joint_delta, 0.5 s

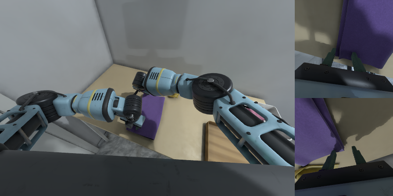R joints 106 -9 -114 50 -109 58 -87, 639 54 41, 44 -1 -90, 32 94 15, 50. L joints 91 27 -93 114 -116 94 -110, 388 99 38, 4 14 -99, -31 -94 -15, 50. Torso joints 437. Base. Head 3 52. Camera 172 4 562, 62 3 -78, 5 -100 0

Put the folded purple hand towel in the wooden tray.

R498508509505494470511500 L512514487502493518492500 B500500500
